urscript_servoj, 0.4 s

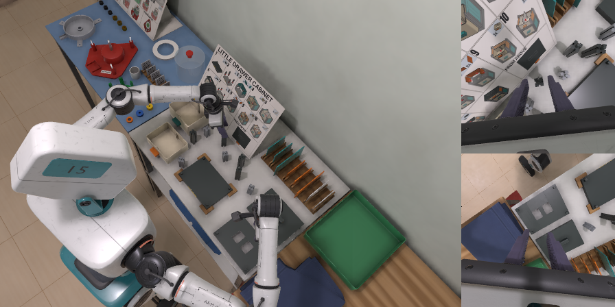R joints 111 79 -88 115 -76 109 -91, 356 -380 244, 0 0 -100, 77 64 0, 40. L joints 95 4 -98 49 -80 72 -5, 633 -2 128, 17 -20 -97, -76 -65 0, 44. Torso joints 345. Base. Camera 30 -464 1402, 37 26 -89, 65 -76 5
servoj([1.9439, 1.3742, -1.5319, 2.0062, -1.3246, 1.9048, -1.5943]) # right
rq_move(176) # right
servoj([1.6494, 0.0701, -1.7173, 0.8514, -1.3962, 1.2544, -0.0957]) # left
rq_move(168) # left
set_torso([0.345])
set_base([0.000, 0.000, 0.0000])

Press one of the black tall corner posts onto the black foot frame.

servoj([1.5839, 0.0561, -1.7451, 0.8354, -1.4278, 1.1951, -0.0768]) # left
set_base([0.000, 0.000, 0.0001])
